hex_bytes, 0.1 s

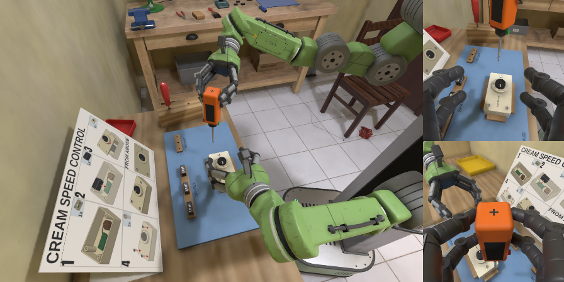R -2 362 461, -29 42 -86, -95 0 32, 35, tips 18 -24 146, 18 26 146, -18 26 146, -18 -24 146. L 36 453 307, -31 46 83, 93 -2 36, 75, tips 18 46 147, 18 -45 147, -18 -45 147, -18 45 147. Base. Camera 655, -1 77 64, 100 2 0

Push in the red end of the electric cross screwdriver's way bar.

85676E8BC8C57FD7A1D7180080080080080080080080080080080080084A81A86F79B87F83F663800800800800800800800800800800800800800800800
